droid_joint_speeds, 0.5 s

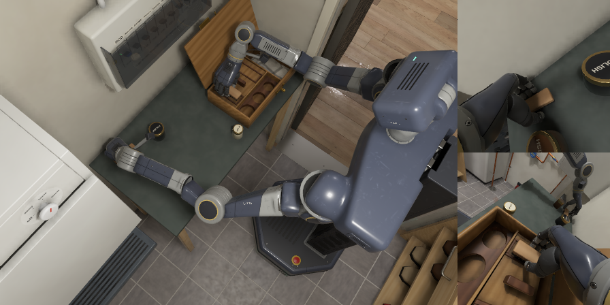R joints 9 56 -30 51 62 -94 -71, 566 -59 926, -4 0 -100, -4 100 0, 29, tips 15 23 125, 21 67 126, 4 67 125, -12 66 122, -28 63 109. L joints 30 67 -53 24 65 -46 -23, 721 373 874, 3 -5 -100, -100 7 -3, 48, tips 15 -16 125, 21 -79 125, 4 -79 125, -13 -79 122, -27 -81 110. Torso joints 612. Base. Camera 156 540 2120, 20 -31 -93, -79 -61 3

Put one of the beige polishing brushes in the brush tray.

[0.01, 0.00, 0.00, 0.02, 0.00, -0.02, 0.02, 0.85, 0.000, 0.000, 0.000, 0.000, 0.000, 0.000, 0.000, 0.000, 0.000, 0.000, 0.000, 0.000, 0.000, 0.000, 0.000, 0.02, -0.01, -0.01, 0.05, -0.02, -0.02, 0.03, 0.50, 0.000, 0.000, 0.000, 0.000, 0.000, 0.000, 0.000, 0.000, 0.000, 0.000, 0.000, 0.000, 0.000, 0.000, 0.000, 0.000, 0.000, 0.000, 0.000]
